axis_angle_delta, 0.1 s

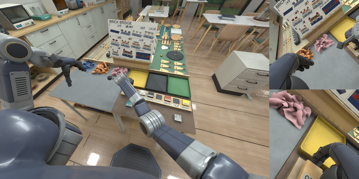R 572 215 53, 0 0 -100, 100 -2 0, 43, tips 15 18 124, 24 76 125, 6 76 125, -10 43 56, -22 42 51. L 367 410 318, 0 0 -100, -100 0 0, 96, tips 15 12 123, 21 -106 124, 4 -106 125, -13 -107 122, -28 -104 102. Base. Head 15 51. Camera 106 23 649, 60 16 -78, 26 -97 0

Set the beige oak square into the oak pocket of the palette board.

right position: -0.1 -0.2 -0.3; rotation: 0.44 -0.90 0.00 2.5; gripper: 2.8; thumb: 0.1 1.4 -0.2; index: 0.0 -0.7 -0.1; middle: 0.0 -0.5 -0.1; ring: 0.0 0.0 0.0; little: 0.0 0.0 0.0
left position: 0.0 0.0 0.0; rotation: 0.69 -0.56 0.45 0.1
